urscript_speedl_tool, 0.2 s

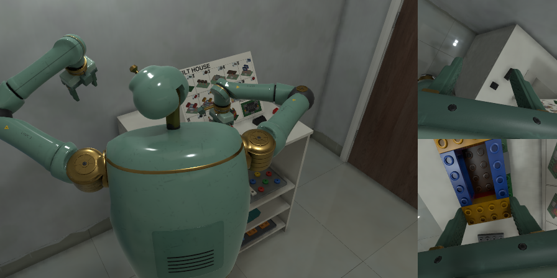R 63 858 1144, 0 100 0, -52 0 86, 63. L -421 608 1056, -9 90 43, 60 -29 75, 73. Base. Camera 926, 1 61 79, 100 -2 0

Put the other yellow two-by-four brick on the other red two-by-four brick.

speedl(in_tool([-0.002, -0.003, -0.042, 0.00, 0.00, 0.00]), a=5) # right
rq_move(133) # right
speedl(in_tool([0.000, 0.000, 0.000, 0.00, 0.00, 0.00]), a=5) # left
rq_move(86) # left
set_base([0.000, 0.000, 0.00])
